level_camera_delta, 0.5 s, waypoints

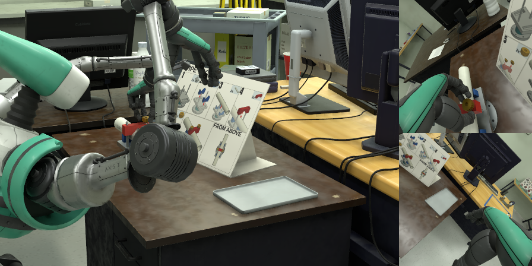R -27 315 1404, 0 100 0, 77 0 64, 96, tips 15 -12 123, 21 106 124, 4 106 125, -13 107 122, -28 104 102. L -163 553 1987, 0 100 0, 65 0 -76, 26, tips 15 -26 124, 25 -67 125, 5 -67 125, -9 -40 59, -22 -41 54. Base. Camera 700, 0 29 96, 100 0 0

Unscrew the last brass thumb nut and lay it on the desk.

R500500500 L500499500500603500506t500503500i499497500m502497500r500500503l500500504 B500500500
